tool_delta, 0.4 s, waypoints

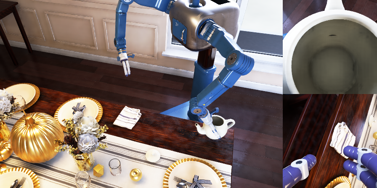R -125 1053 1350, 20 70 -69, 17 -72 -67, 38, tips 0 -28 145, 12 27 146, -12 27 146. L 407 1116 912, 56 82 8, 13 0 -99, 126, tips 0 84 138, 12 -66 148, -12 -65 148. Camera 1220, -1 68 73, 100 2 0

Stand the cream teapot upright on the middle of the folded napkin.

R499499500500500500501t500500500i500500500m500500500 L498498494500500500491t500484506i500521504m500525503
